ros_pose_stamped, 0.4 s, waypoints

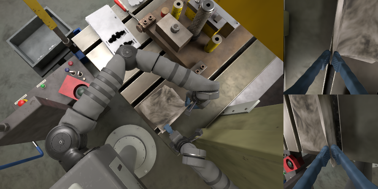R 352 9 77, 10 48 -87, 4 -88 -47, 2. L 519 19 76, -9 -8 -99, 0 100 -8, 3. Camera 259 110 947, 13 14 -98, 74 -68 0
right_pose: {position: {x: 0.3515, y: 0.0092, z: 0.0768}, orientation: {x: -0.968, y: -0.008, z: -0.054, w: 0.245}}
right_gripper: {position: 0.0023}
left_pose: {position: {x: 0.5187, y: 0.0186, z: 0.0765}, orientation: {x: 0.000, y: -0.998, z: 0.040, w: 0.045}}
left_gripper: {position: 0.0030}

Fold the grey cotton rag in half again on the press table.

right_pose: {position: {x: 0.3491, y: 0.0657, z: 0.1468}, orientation: {x: -0.911, y: -0.001, z: -0.026, w: 0.411}}
right_gripper: {position: 0.0048}
left_pose: {position: {x: 0.5162, y: 0.0751, z: 0.1465}, orientation: {x: 0.000, y: -1.000, z: 0.021, w: 0.017}}
left_gripper: {position: 0.0053}
